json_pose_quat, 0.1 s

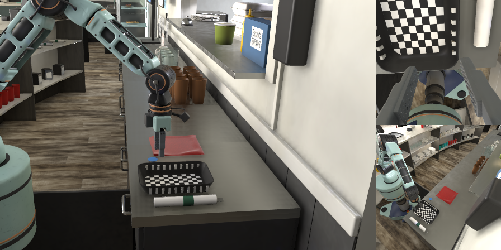R 354 -455 139, 0 0 -100, -62 -79 0, 48. Camera -526 -1164 642, 77 53 -34, 58 -81 4
{"arm": {"position": [0.354, -0.455, 0.139], "rotation": [0.001, -0.945, 0.326, -0.001], "gripper": 0.048}}

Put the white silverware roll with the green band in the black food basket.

{"arm": {"position": [0.342, -0.528, 0.111], "rotation": [0.001, -0.927, 0.375, -0.001]}}
